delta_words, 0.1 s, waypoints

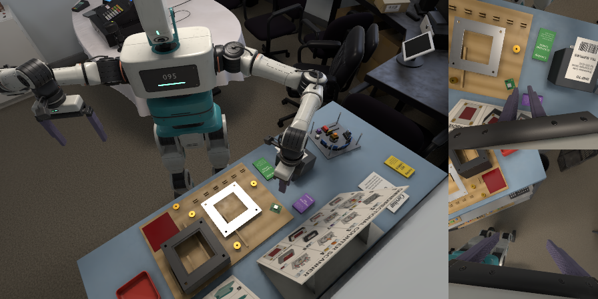R -523 624 574, -1 100 0, -100 -1 -8, 128. L 157 825 482, 0 100 1, 56 -1 83, 24. Base. Camera 930, -6 78 62, 100 7 0

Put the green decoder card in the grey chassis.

R up 1 tipaway 0 L left 16 down 15 near 24 tipnear 1 ccw 5 B500500500
